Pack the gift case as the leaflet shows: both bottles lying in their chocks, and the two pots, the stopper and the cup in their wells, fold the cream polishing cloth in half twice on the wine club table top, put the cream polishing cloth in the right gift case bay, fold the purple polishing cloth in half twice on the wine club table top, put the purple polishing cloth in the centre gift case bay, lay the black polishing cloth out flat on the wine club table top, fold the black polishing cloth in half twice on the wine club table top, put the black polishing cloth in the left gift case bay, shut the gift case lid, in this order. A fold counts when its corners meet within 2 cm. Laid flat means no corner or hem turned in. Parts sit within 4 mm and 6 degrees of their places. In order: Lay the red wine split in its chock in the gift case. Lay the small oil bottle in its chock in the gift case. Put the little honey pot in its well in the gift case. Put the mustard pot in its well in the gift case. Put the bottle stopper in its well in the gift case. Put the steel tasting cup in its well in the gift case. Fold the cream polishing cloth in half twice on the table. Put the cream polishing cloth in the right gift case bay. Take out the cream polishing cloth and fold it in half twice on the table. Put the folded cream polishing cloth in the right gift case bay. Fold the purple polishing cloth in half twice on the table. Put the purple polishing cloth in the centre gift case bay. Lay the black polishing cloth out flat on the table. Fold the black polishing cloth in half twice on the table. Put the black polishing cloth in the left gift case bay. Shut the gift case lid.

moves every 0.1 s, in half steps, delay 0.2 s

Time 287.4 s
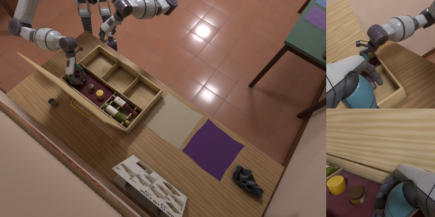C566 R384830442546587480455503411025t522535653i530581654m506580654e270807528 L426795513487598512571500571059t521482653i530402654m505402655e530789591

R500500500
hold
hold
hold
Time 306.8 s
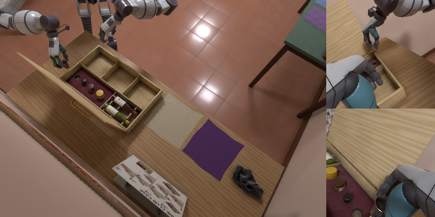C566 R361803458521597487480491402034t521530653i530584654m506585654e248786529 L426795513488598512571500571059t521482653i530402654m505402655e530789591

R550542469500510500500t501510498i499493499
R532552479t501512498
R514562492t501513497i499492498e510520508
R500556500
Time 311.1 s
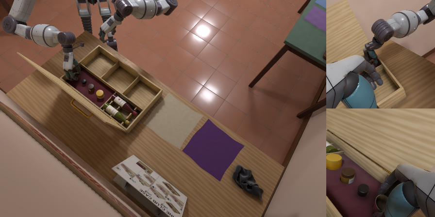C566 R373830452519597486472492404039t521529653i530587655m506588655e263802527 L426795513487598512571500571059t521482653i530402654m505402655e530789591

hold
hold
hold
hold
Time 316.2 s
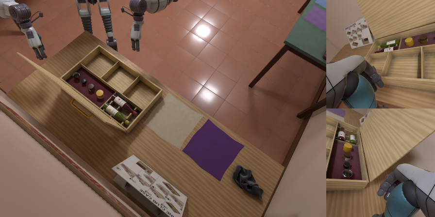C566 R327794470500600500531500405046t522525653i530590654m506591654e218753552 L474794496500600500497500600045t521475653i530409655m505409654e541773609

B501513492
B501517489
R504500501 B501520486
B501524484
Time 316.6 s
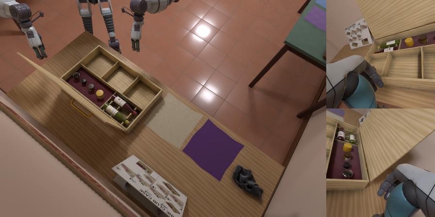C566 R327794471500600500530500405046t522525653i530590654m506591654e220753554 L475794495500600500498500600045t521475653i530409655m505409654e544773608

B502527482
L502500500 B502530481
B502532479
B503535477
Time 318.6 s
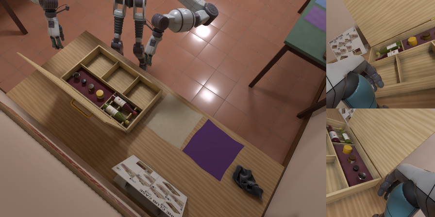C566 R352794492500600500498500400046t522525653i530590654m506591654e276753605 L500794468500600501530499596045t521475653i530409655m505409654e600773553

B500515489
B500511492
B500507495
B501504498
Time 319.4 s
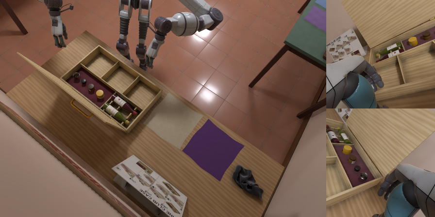C566 R355794494500600500493500400046t522525653i530590654m506591654e285753611 L502794463500600500534500594045t521475653i530409655m505409654e606773544

B501508497
B501510497
B502512497
B502513496
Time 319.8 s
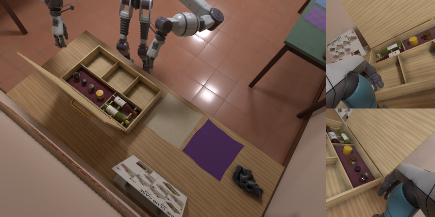C566 R357794494500600500493500400046t522525653i530590654m506591654e287753611 L503794463500600500535500594045t521475653i530409655m505409654e608773542

B502515496
B502517495
B503519495
B503520494
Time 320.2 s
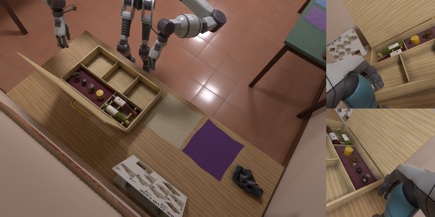C566 R360794493500600500492500400046t522525653i530590654m506591654e292753611 L507794460500600500536499593045t521475653i530409655m505409654e612773539

B503521494
B503523493
B504525492
B504526492
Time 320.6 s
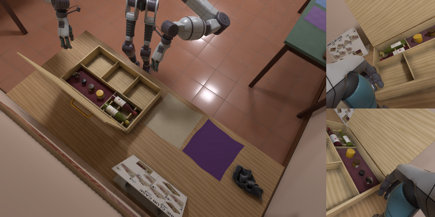C566 R366794492500600500490500400046t522525653i530590654m506591654e300753611 L512794457500600500537500593045t521475653i530409655m505409654e619773534

B504528492
B504529492
B505531491
B505532491
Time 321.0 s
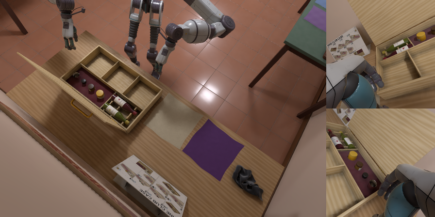C566 R373794491500600500488500401046t522525653i530590654m506591654e310753611 L518794452500600500539500592045t521475653i530409655m505409654e627773527

B505533490
B505534490
B505535489
B505536489
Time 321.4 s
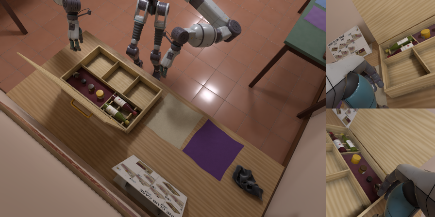C566 R382794488500600500485500401046t522525653i530590654m506591654e322753610 L526794446500600500542500591045t521475653i530409655m505409654e637773518

B506537489
B506538489
B506539489
B506540488
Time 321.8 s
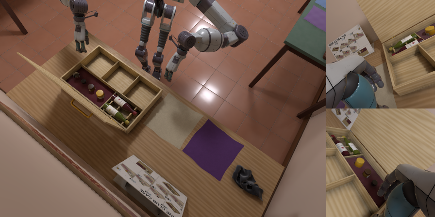C566 R392794486500600500482500402046t522525653i530590654m506591654e336753609 L535794439500600500544500590045t521475653i530409655m505409654e648773507

B506541488
B506541488
B506542488
B507542487
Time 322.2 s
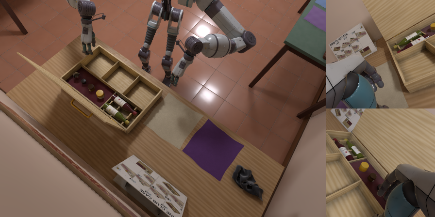C566 R403794482500600500479500402046t522525653i530590654m506591654e351753608 L544794430500600500547500588045t521475653i530409655m505409654e659773495

B507543487
B507543487
B506543488
B506543488
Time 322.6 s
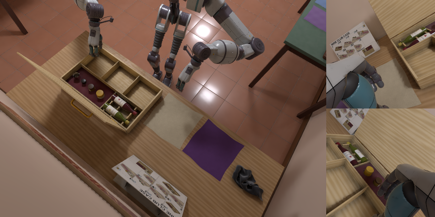C566 R415794478500600500475500403046t522525653i530590654m506591654e367753605 L554794421500600500550500586045t521475653i530409655m505409654e671773481

B506544487
B507544487
B507543487
B507543487
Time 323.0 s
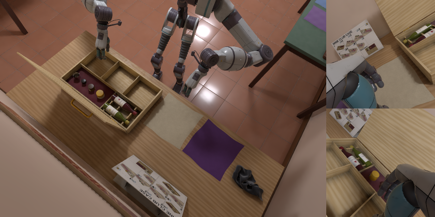C566 R427794473500600500472500404046t522525653i530590654m506591654e384753602 L564794412500600500554500584045t521475653i530409655m505409654e683773468

B507543487
B506543488
B506542488
B506542488
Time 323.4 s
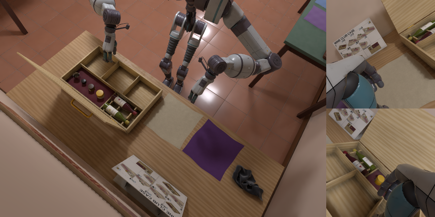C566 R438794468500600500468500405046t522525653i530590654m506591654e400753598 L573794401500600500557499582045t521475653i530409655m505409654e694773453

B507542487
B506541488
B506540488
B506539489
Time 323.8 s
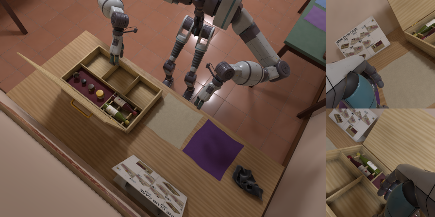C566 R450794463500600500465500406046t522525653i530590654m506591654e416753594 L582794391500600500559500580045t521475653i530409655m505409654e704773438

B506538488
B506538489
B505537489
B505536490
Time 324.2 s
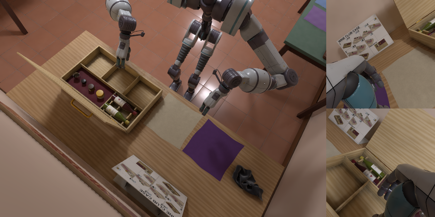C566 R460794457500600500462500408046t522525653i530590654m506591654e430753590 L589794381500600500562500578045t521475653i530409655m505409654e714773425

B505534490
B505533490
B505532490
B505531491
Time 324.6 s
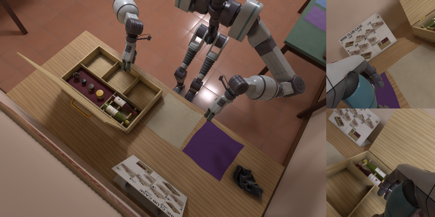C566 R469794452500600500459500409046t522525653i530590654m506591654e444753586 L596794372500600500564500576045t521475653i530409655m505409654e722773412

B505530492
B504528492
B504527492
B503525492
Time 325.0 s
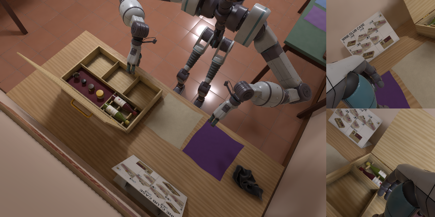C566 R477794447500600500457500410046t522525653i530590654m506591654e455753581 L602794364500600500566500575045t521475653i530409655m505409654e728773400

B503524493
B503522493
B503521494
B503519494
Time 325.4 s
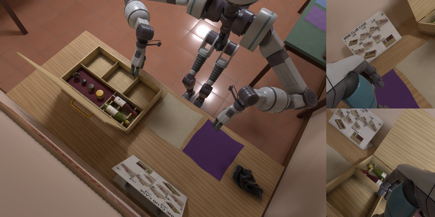C566 R483794443500600500455500411046t522525653i530590654m506591654e464753578 L606794358500600500568499573045t521475653i530409655m505409654e734773391

B503517495
B503515496
B502514496
B501512496
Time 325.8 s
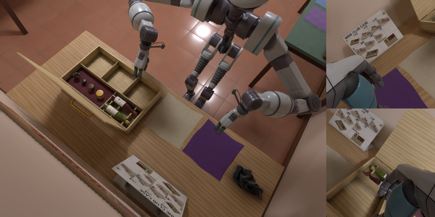C566 R488794440500600500453500412046t522525653i530590654m506591654e471753575 L609794352500600500569500572045t521475653i530409655m505409654e737773383

B501510497
B501509498
B501507498
B501505498
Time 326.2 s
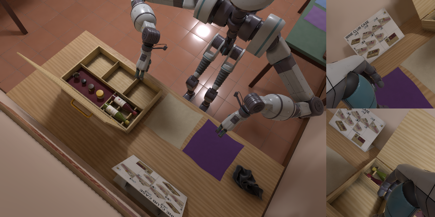C566 R491794438500600500452500412046t522525653i530590654m506591654e475753573 L611794349500600500570500571045t521475653i530409655m505409654e740773379

hold
hold
hold
R507504490i500501500m500501500 L486506505t500501500i500499500m500499500
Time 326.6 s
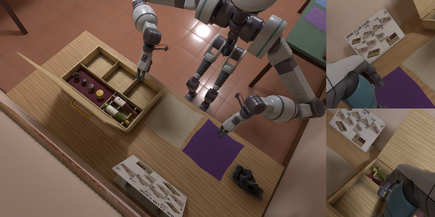C566 R492794437500600500452500412046t522525653i530590654m506591654e477753572 L612794347500600500570500571045t521475653i530409655m505409654e741773377

R518510474t500498500i500503500m500502500 L476514508500498500500
R528518460500502500500m500503500 L462524513500496500500t500502500i500497500m500497500
R532520449m500502500 L455526513t500501500i500499500m500499500
R537522448t500497500i500503500m500503500 L452530515498498501500t500503500i500497500m500497500
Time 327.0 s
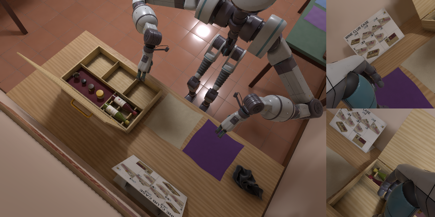C566 R494795435500600500452500412047t522524653i530591654m506592654e477756569 L610795349500600500570500571047t521476653i530409655m505409654e738776376

R539522449t500498500i500502500m500501500 L453530517498496501500t500501500i500499500m500499500
R541520450498502501500t500496500i500503500m500503500 L454530519498496501500t500504500i500496500m500496500
R541520450t500498500i500501500m500501500 L453528517498496501500t500501500i500499500m500499500
R538522450498502501500t500496500i500504500m500504500 L453530517t500504500i500496500m500496500
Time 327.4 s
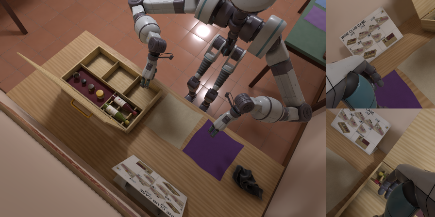C566 R501799425500600500451500413053t521522653i530595654m506595655e476769555 L601801352500600500568500573051t521478653i530406655m505406654e727786374

R537524448t500499500i500501500m500501500e508542432 L453530517498496501500t500501500i500500499m500499500
R539524449t500496500i500504500m500504500e509538431 L453528517t500504500i500496500m500496500
R541522450498502501500t500499500i500501500m500501500e512536432 L453528517498496501500t500501500i500499500m501500500
R542520452t500495500i500504500m500504500 L453530517500496500500t500504500i500496500m500496500
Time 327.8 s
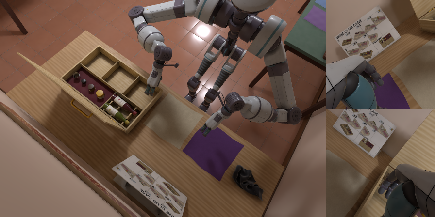C566 R509803414500600499450499413059t521518653i530598654m506598655e477779541 L591807355500600499566501575057t521480653i530403655m505403654e717794374

R539520454t500499500i500501500m500501500 L454530519500496500500t500501500i500499500m500499500
R530530460t500496500i500504500m500504500 L455528516500496503500t500505500i500496500m500496500
R521542467500502500500 L456530515i500496500m500497500
R512554479 L467540512498498501500m500497500
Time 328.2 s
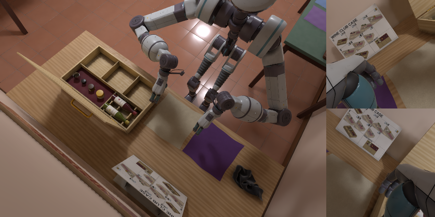C566 R517808404499600499449498414065t521515653i530600654m506601655e480786527 L581813359500600499564501577063t521483653i530400655m506400655e706801375

R507560485 L477548512
R505564494 L484554509e499518516
R508566494 L485556511e502516516
R507566492 L486556508
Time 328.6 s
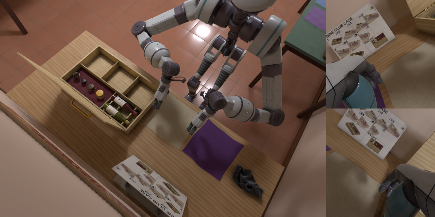C566 R520818399499600499448499414070t521513653i530603654m506603655e484793523 L574821361499600499563502578069t521487653i530397655m506397654e700807377

R506562491e513518508 L486554508
R505550494 L489540505
R502532496 L494526505
R502516499 L496512505
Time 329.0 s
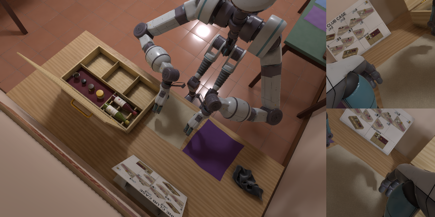C566 R521832397499600499448499414070t521513653i530603654m506603655e487798525 L571833363499600499563502578070t521487653i530397655m506397654e699811381

hold
L500500500
hold
hold
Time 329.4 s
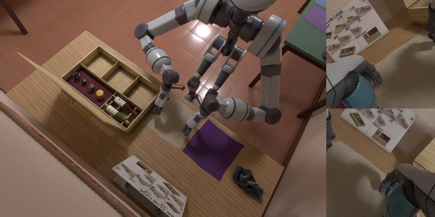C566 R522836397499600499448499414070t521513653i530603654m506603655e488799525 L570836364499600498563502578070t521487653i530397655m506397654e699812382

hold
R500504500 L502504499
R500512500 L500512497
R500518500 L502518496
R500518500 L501518494
R499516498 L499516496
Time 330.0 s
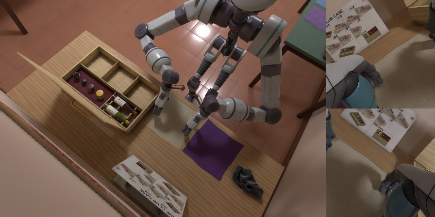C566 R522837397499600499448499414070t521513653i530603654m506603655e488799525 L570838363499600498563502578070t521487653i530397655m506397654e700812383

R499512498 L499512498
R500508500 L500508500
R500508500 Lt501501500
hold
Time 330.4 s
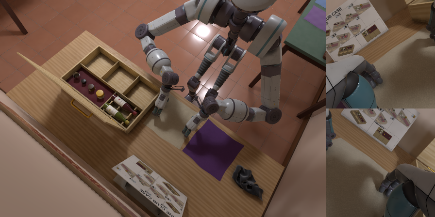C566 R522840397499600499448499414070t521513653i530603654m506603655e489800526 L570840363499600499563502578070t520487653i530397655m506397654e700813383

L500506500
Lt502501500
R500506500
Rt501499501 Lt502502500
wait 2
R499506498t502498500 Lm500499500
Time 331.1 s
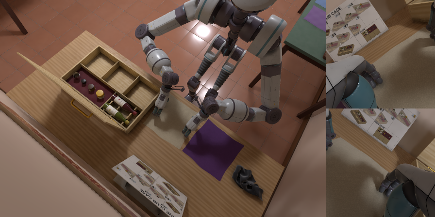C566 R522840397500600499448499414069t521513653i530603654m506603655e489800526 L570840363499600499563501578070t521487653i530397655m506397654e700813383

Rt501499500i500499500 Lt501500500m501500500
Rt501507499i500495500m500497499 Lt501492500i500505500m500503500
R500504500t501516498i499489499m500494499 Lt501485499i500509499m500505499
Rt502525497i499484499m500492499 Lt502479498i499513499m500507499
R499506498t502530495i500481498m500489499 Lt502472495i499517497m500510498
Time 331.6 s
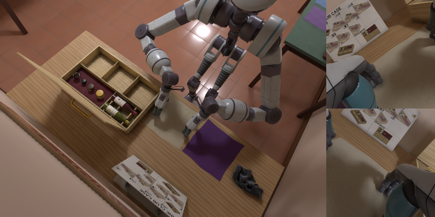C566 R522840397500600499449499414069t521513653i530602654m506603654e489800525 L570840363499600499563501578069t521486653i530397655m506397654e700813383

Rt500491501i500505501m500500501 Lt500507501i500497501m500500501
R500500500500500500500t499480503i501512501 L500500500500500500500t499517502
Rt499478503i500517501m500507501 Lt499523503i501488502
Rt499487501i500507500m500503500 L500502500t499516501
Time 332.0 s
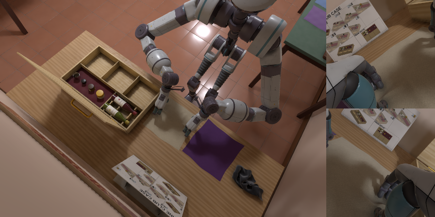C566 R522840397499600499448499414030t523538650i530585653m506593653e489801526 L570840363499600499563502578034t523463650i529413653m506406653e700813384

Rt500493500i500501500m500501500 Lt500510501i500499500
Ri500498500
Rt500496500 Lt500503500
hold
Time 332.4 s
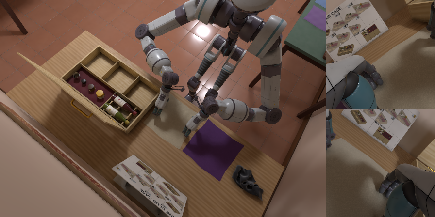C566 R522840397500600499448499414063t521517653i530600654m506599654e489800526 L570840363499600499563501578064t521486653i530401655m506402655e700813383

Rt500501500i500499500m500498500 Lt500499500
Rm500499500 L500504500t500497500
Rt501511500i500494500m500497500 Lt500496500
Rt500502500i500499500m500499500 L500506500t501495500
Rt500504500i500499500m500498500 Lt501494500
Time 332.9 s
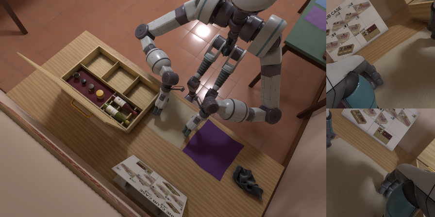C566 R522840397500600499448499414062t521515653i530598654m506598654e489800526 L570840363499600499563501578066t521488653i530402655m506402655e700813383

R499504498t501511499i500493500m500495500 Lt501494500
R499506498t501521497i500486498m500492498 Lt501493500
Rt501521497
Rt500494501i500507501m500504501 Lt501494500
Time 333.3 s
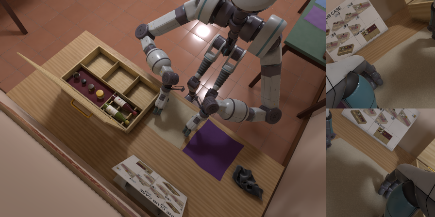C566 R522840397500600499448499414051t522522653i530592654m506594654e489800526 L570840363499600499563501578063t521485653i530402655m506401655e700813383

R499504498t499483502i500512502m500506502
Rt499478502
R500506500t499482501i500504500m500502500
Rt499487501m500502500
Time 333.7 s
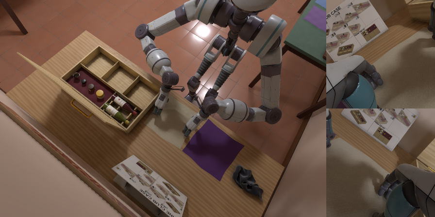C566 R522840397500600499448499414048t522526653i530594655m506594655e489801526 L570840363499600499563501578060t522482653i530402655m506402655e700813383

Rt500490501
hold
Rt500497500
Rt501506500i500496500m500498500
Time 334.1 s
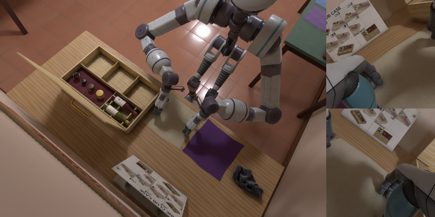C566 R522840397500600499448499414062t521514654i530596655m506596655e489800525 L570840363499600500563501578060t522482653i530402655m506402655e700813383

Rt501517498i500491499m500495499 Lt500497499m500501499
Rt502527496i500485497m500492498 L499504498
Rt502528495i500486497m500492498
Rt500495501i500508501m500504501 L499506498t500499500
R499500498500500500500t499482503 L499500498500500500500t500500501m500499501
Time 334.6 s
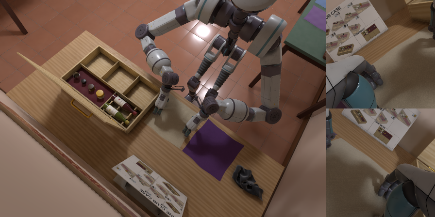C566 R522840397500600500449500414044t521525652i530587654m506592654e489801526 L570840363499600500563501578058t522480653i530402655m506402654e700813383

R500500500i500514502m500509502 Lt500501501
Rt499486501
Rt500491500m500501500 L500502500t500502500
Rt500492500
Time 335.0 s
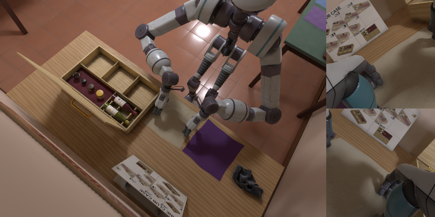C566 R522840397500600499449500414051t522523653i530594654m506595654e489800525 L570840363499600500563501578058t522480653i530402655m506402654e700813383

Rt500496500 Lt500502500
Rt500505500i500496500m500497500 Lt500502500
R501506502i500495500m500495500 L500504500
L500506500t500502500
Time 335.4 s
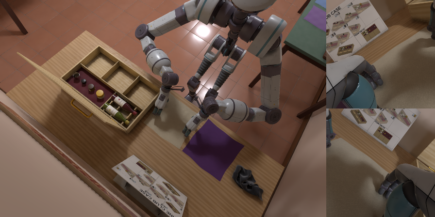C566 R522840397500600500449500414058t521518653i530596654m506596654e489800525 L570840363499600499563501578059t521481653i530402655m506402655e700813383

Rt500505500i500495500m500495500
Rt500505500i500495500m500495500
Rm500495500 L500508500t500503500
R499508498t500505500i500496500m500495500
